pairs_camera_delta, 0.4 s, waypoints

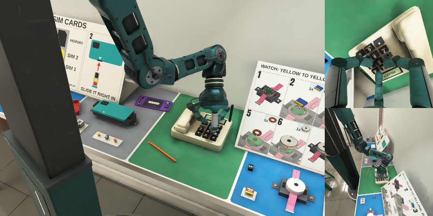R 168 60 1040, 2 79 62, -1 -62 79, 29, tips 0 -25 137, 18 10 137, -19 11 136. Base. Camera 734, 0 -79 -61

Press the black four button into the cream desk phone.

position x=+12 y=+3 z=-19 rotation rx=+9.2 ry=+29.6 rz=+9.6 grip=+4 thumb thumb_x=+0 thumb_y=+0 thumb_z=+0 index index_x=+3 index_y=+2 index_z=+0 middle middle_x=-2 middle_y=+1 middle_z=+0 | base forward=+0 left=+0 turn_left=+0.0
